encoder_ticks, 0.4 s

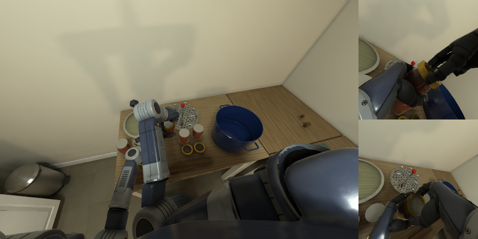R joints 98 -58 -111 94 -82 -81 40, 473 -43 247, 0 0 -100, 73 -68 0, 63, tips 14 8 124, 23 86 126, 7 87 126, -10 43 56, -22 42 51. L joints -7 1 -7 81 95 -39 -11, 472 -66 188, 0 -100 -7, -100 0 0, 59, tips 15 -11 124, 21 -95 127, 4 -75 126, -12 -82 121, -28 -90 109. Torso joints 689. Base. Camera 107 -16 743, 60 -14 -79, -23 -97 0
3165,1386,790,3118,1119,1124,2507,63,14,8,124,23,86,126,7,87,126,-10,43,56,-22,42,51,1968,2059,1967,2974,3128,1605,1921,59,15,-11,124,21,-95,127,4,-75,126,-12,-82,121,-28,-90,109,689,0,0,2048

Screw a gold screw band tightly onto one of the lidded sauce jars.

3165,1386,788,3119,1117,1124,2505,48,17,44,117,21,70,125,7,69,122,-11,43,56,-22,42,51,1968,2057,1967,2975,3127,1607,1924,41,15,-15,124,21,-93,127,4,-73,126,-13,-81,121,-28,-89,109,689,0,0,2048
